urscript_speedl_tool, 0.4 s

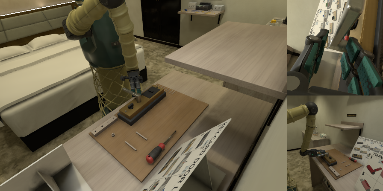R -89 516 721, 12 -2 -99, 1 100 -2, 34. Base. Camera 620, -6 61 79, 100 9 0

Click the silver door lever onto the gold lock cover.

speedl(in_tool([-0.002, -0.004, -0.093, 0.00, 0.00, 0.00]), a=5)
rq_move(178)
set_base([0.000, 0.000, 0.000])
